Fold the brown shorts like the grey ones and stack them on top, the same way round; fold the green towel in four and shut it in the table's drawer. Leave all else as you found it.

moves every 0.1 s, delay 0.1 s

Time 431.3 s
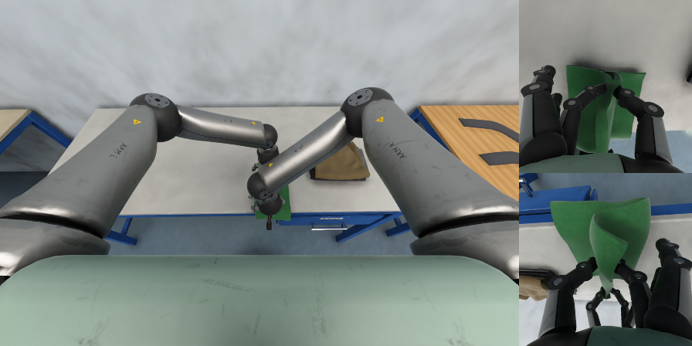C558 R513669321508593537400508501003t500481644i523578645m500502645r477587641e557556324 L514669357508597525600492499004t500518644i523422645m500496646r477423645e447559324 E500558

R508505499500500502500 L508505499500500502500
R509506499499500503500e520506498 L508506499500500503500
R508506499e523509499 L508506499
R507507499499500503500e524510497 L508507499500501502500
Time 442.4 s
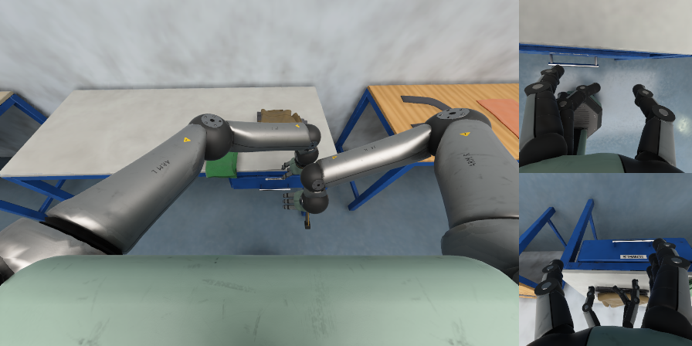C558 R546665321510592537401510501126t500424645i523575646m500574647r477574646e599560313 L546665357510595529599490499052t500555649i523438650m500485647r477436651e474566316 E500558

Lt500508500i500519503r500519503
Lt500508500i500516501r500515502
Lt500508499i500512500r500512501
Rt500502500i500498500m500499500r500497500 L498499499t500509498i500508499r500509500
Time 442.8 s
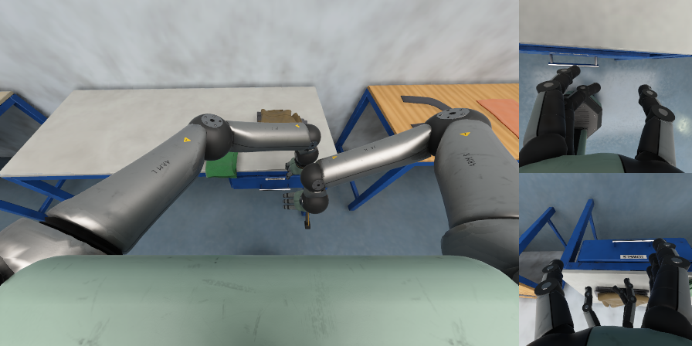C558 R546665321510592537401510501126t500424645i523575646m500574647r477574646e599560313 L546665357510595529599490499062t500564648i523458653m500485647r477455654e474566316 E500558

R498502499501502502500t500506500i500494500m500495500r500494500 L491499498500498498500t500509498i500507499r500507499
R497506500502504504500t500509500i500491500m500492500r500491500 L484498497501495496500t500509498i500507498r500505499
R496507500502506505500t500511500i500490500m500490500r500490500 L479499497501494495500t500508497i500506498r500505499
R495508500502506506500t500510500i500490500m500490500r500490500 L477499497501494495500i500506498r500505498
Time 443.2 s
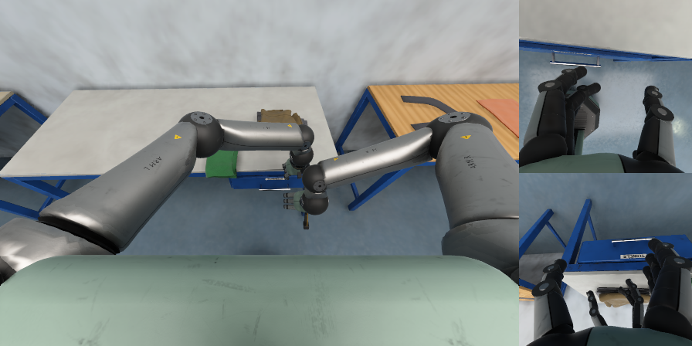C558 R545667321507592538400505507115t500433645i523565647m500566647r477565647e601563312 L540665357513594531599485505072t500574646i523466651m500485647r477463653e465566320 E500558

R495509500503507507500t500508500i500489500m500489500r500489500 L476500497501493495500i500506498r500505498
R496510501503507508500t500506500i500489500m500489500r500489500 L475500497501492494500i500506498r500505498
R496511502503508508500t500506500i500489500m500489500r500488500 L473500497501492493500t500501500i500505497r500506498
R495512502504508508500t500506500i500489500m500490500r500488500 L471500497501491493500t500501500i500504498r500506498
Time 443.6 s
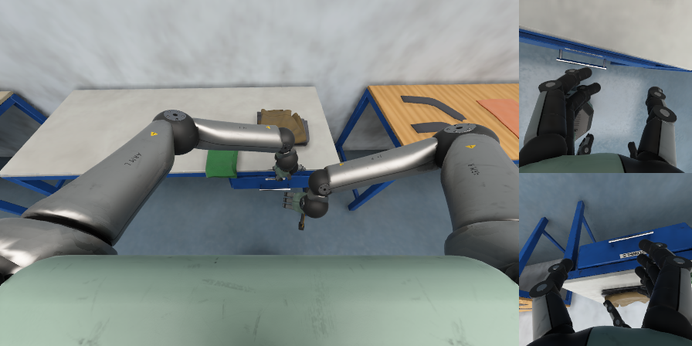C558 R543672322502591541402494518094t500441645i523552647m500553647r477552647e607567307 L529665356517592534596476516074t500577644i523473648m500485647r477470651e449568322 E500558

R494512503504509509500t500507500i500488500m500489500r500488500 L469500496501490493500r500506498
R494513503504509510500t500508500i500488500m500489500r500489500 L468501496501490493500r500505497
R493514503504509510500t500509500i500488500m500489500r500489500 L467502496501490492500r500505497
R493514504504510510500t500510500i500488500m500489500r500488500e509514487 L467501496501490491500
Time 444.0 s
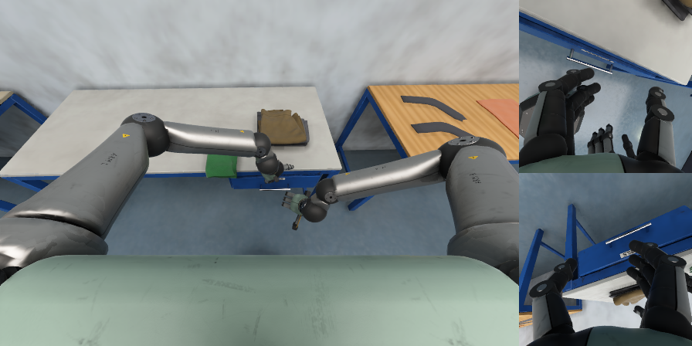C558 R541677324497589546406481530076t500447646i523541647m500542647r477540647e610570304 L518666355521590538590467528075t500578644i523475647m500485647r477476648e436569322 E500558

R493515505504511511500t500510499i500490500m500489499r500494500e510518484 L466501497502489491500
R493516506505511511500t500510500i500495500m500495500r500495500e507519485 L465502496502489492500
R492516506505510512500t500510500i500496500m500495500r500496500e502519488 L466503496502489491500
R493516507505510512500t500510500m500497500e499520489 L466502497502488491500
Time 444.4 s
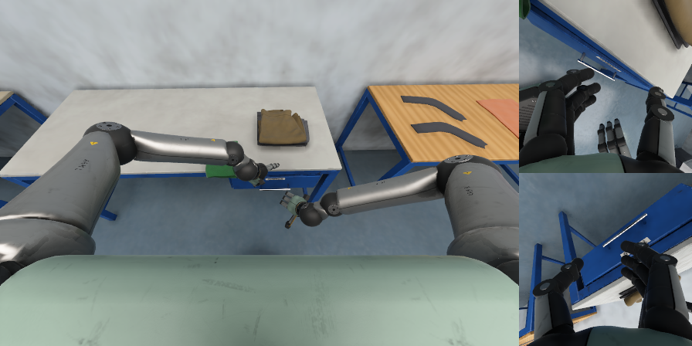C558 R538685327490584553419463545054t500459645i523530647m500531647r477531647e614580296 L502667354527585545577453543075t500578644i523475647m500485647r477479647e412572316 E500558

R493517508505511511500i500499500m500499500r500499500e496523489 L466503496501488491500
R492517508505511512500t500507498i500495499m500495499r500495499e493525489 L467503497501489491500
R491516507505511512500t500501500i500499500m500499500r500499500e490522492 L469504497502489491500
R491517507505511512500t500503500 L468505497502488491500
